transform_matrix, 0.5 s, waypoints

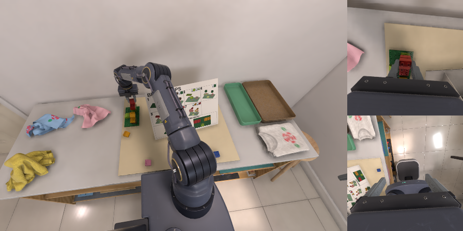R 376 32 485, 0 0 -100, 0 -100 0, 110. L -203 738 99, -1 0 -100, 100 -2 -1, 31. Base. Head 82 55. Camera -19 73 832, 8 57 -82, 99 -14 0
right matrix: 1.000 -0.001 -0.001 0.376 -0.001 -1.000 -0.001 0.032 -0.001 0.001 -1.000 0.485; gripper: 0.110
left matrix: 0.019 1.000 -0.005 -0.203 1.000 -0.019 -0.002 0.738 -0.002 -0.005 -1.000 0.099; gripper: 0.031
base: 0.000 0.000 0.000
head: 1.430 0.961

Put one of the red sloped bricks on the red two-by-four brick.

right matrix: 1.000 -0.001 -0.001 0.375 -0.001 -1.000 0.000 0.032 -0.001 0.000 -1.000 0.485
left matrix: 0.010 1.000 -0.006 -0.203 1.000 -0.011 -0.003 0.738 -0.003 -0.006 -1.000 0.094; gripper: 0.000
